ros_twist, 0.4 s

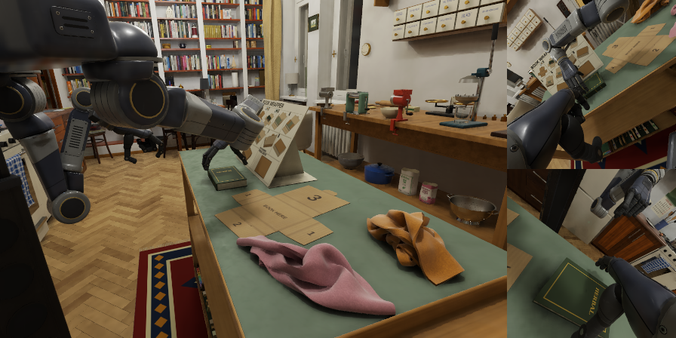R 534 -78 56, -1 0 -100, -74 68 0, 96, tips 15 -26 115, 21 119 115, 4 121 117, -12 121 113, -28 116 93. L 316 74 128, 10 -8 -99, -75 65 -12, 37, tips 14 -11 113, 15 -83 114, 7 -44 74, -10 -40 66, -21 -39 59. Base. Camera -268 -640 368, 83 46 -32, 48 -88 -4

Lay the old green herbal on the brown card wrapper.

right_twist: {linear: {x: 0.000, y: -0.002, z: -0.086}, angular: {x: 0.00, y: 0.00, z: 0.00}}
right_gripper: {position: 0.096}
right_thumb: {thumb_x: 0.000, thumb_y: 0.000, thumb_z: 0.000}
right_index: {index_x: 0.000, index_y: 0.000, index_z: 0.000}
right_middle: {middle_x: 0.000, middle_y: 0.000, middle_z: 0.000}
right_ring: {ring_x: 0.000, ring_y: 0.000, ring_z: 0.000}
right_little: {little_x: 0.000, little_y: 0.000, little_z: 0.000}
left_twist: {linear: {x: 0.000, y: 0.000, z: 0.000}, angular: {x: 0.00, y: 0.00, z: 0.00}}
left_gripper: {position: 0.038}
left_thumb: {thumb_x: 0.000, thumb_y: 0.000, thumb_z: 0.000}
left_index: {index_x: 0.000, index_y: 0.000, index_z: 0.000}
left_middle: {middle_x: 0.000, middle_y: 0.000, middle_z: 0.000}
left_ring: {ring_x: 0.000, ring_y: 0.000, ring_z: 0.000}
left_little: {little_x: 0.000, little_y: 0.000, little_z: 0.000}
cmd_vel: {linear: {x: 0.000, y: 0.000}, angular: {z: 0.000}}
